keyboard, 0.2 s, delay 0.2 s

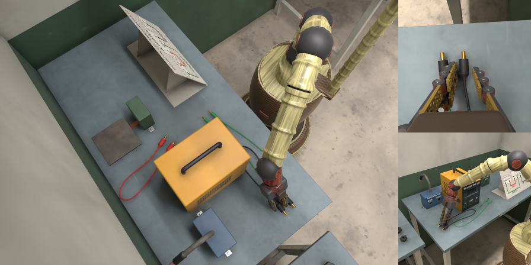R 272 1285 158, 27 91 -32, -80 3 -60, 31. Base. Camera 2136, -3 94 34, 100 4 0

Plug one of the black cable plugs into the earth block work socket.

> f2
